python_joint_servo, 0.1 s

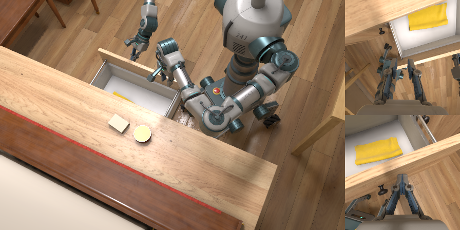R joints 93 71 -116 125 -152 43 -111, 495 -287 729, 62 17 -76, 27 -96 1, 0. L joints 100 16 -81 109 89 -100 109, 426 -13 905, 10 3 -99, 28 -96 0, 26. Torso joints 237. Base. Camera 659 594 2112, -14 -35 -93, -88 47 -5
right.servo_j([1.629, 1.246, -2.030, 2.188, -2.658, 0.745, -1.946])
right.gripper.move(0.000)
left.servo_j([1.749, 0.283, -1.421, 1.902, 1.548, -1.741, 1.900])
left.gripper.move(0.026)
torso.move(0.237)
base.move(0.000, 0.000, 0.000)

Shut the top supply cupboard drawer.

right.servo_j([1.626, 1.093, -1.985, 2.076, -2.602, 0.763, -1.925])
left.servo_j([1.750, 0.284, -1.419, 1.901, 1.550, -1.741, 1.897])
